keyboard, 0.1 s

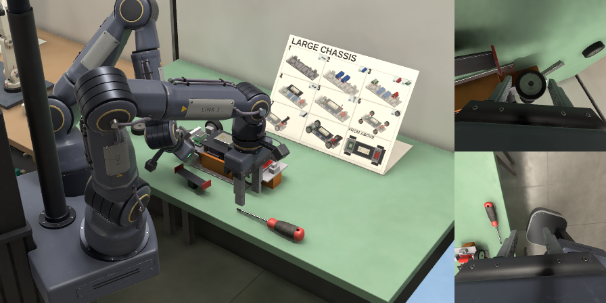R 36 884 1201, 0 100 0, -62 0 -78, 48. L -133 1045 1640, 20 65 74, -71 -43 56, 70. Base. Camera 1101, -1 54 84, 100 1 0

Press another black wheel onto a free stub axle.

-
